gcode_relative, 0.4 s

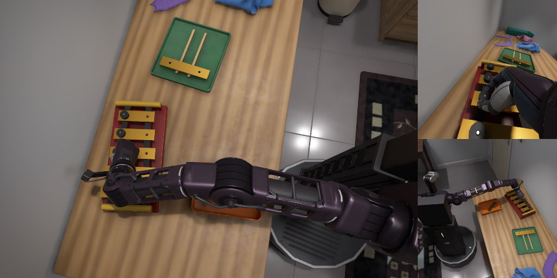R 141 -801 84, 4 -50 -86, -99 -10 1, 12, tips 13 21 104, 13 54 105, 5 38 53, -9 35 47, -18 35 43. Base. Camera 194 -478 892, -23 -10 -97, -38 93 -1

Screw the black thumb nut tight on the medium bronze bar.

G91 G1 X2.9 Y1.2 Z-0.1 A0.6 B-0.2 C7.5 S0.0
M100 (thumb) -0.8 -7.7 2.0
M100 (index) -1.3 8.2 2.7
M100 (ring) 0.3 1.7 -0.6
